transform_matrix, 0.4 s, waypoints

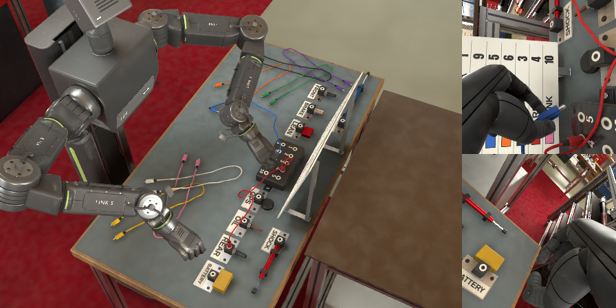R 491 -314 197, 0 0 -100, 100 0 0, 5, tips 15 26 91, 15 52 92, 5 37 62, -8 34 56, -18 32 50. L 531 101 116, 36 39 -85, -74 68 -1, 3, tips 14 -28 105, 13 -50 105, 6 -38 56, -8 -35 49, -18 -34 45. Base. Camera 908 -805 1381, -31 54 -78, 88 46 -3
right matrix: 0.000 1.000 -0.002 0.491 1.000 0.000 0.001 -0.314 0.001 -0.002 -1.000 0.197; gripper: 0.005; thumb: 0.015 0.026 0.091; index: 0.015 0.052 0.092; middle: 0.005 0.037 0.062; ring: -0.008 0.034 0.056; little: -0.018 0.032 0.050
left matrix: -0.570 -0.737 0.365 0.531 -0.626 0.676 0.388 0.101 -0.532 -0.008 -0.847 0.116; gripper: 0.003; thumb: 0.014 -0.028 0.105; index: 0.013 -0.050 0.105; middle: 0.006 -0.038 0.056; ring: -0.008 -0.035 0.049; little: -0.018 -0.034 0.045
base: 0.000 0.000 0.000

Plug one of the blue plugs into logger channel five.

right index: 0.015 0.053 0.091; ring: -0.009 0.034 0.055
left matrix: -0.604 -0.538 0.588 0.538 -0.391 0.843 0.370 0.101 -0.694 -0.007 -0.719 0.108; gripper: 0.000; thumb: 0.013 -0.035 0.103; index: 0.014 -0.044 0.103
